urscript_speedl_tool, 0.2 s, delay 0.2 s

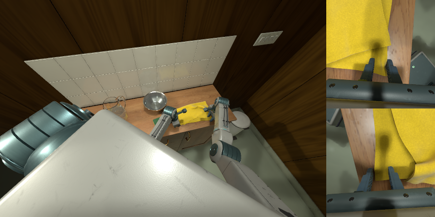R 381 779 429, -1 100 0, -22 0 98, 33. L 115 777 381, 34 94 8, 22 1 -97, 27. Camera 1594, 0 83 56, 100 0 0

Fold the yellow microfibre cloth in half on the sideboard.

speedl(in_tool([0.000, 0.002, 0.000, 0.00, 0.00, 0.00]), a=5) # right
rq_move(210) # right
speedl(in_tool([-0.001, 0.000, 0.002, 0.00, 0.00, 0.00]), a=5) # left
rq_move(217) # left
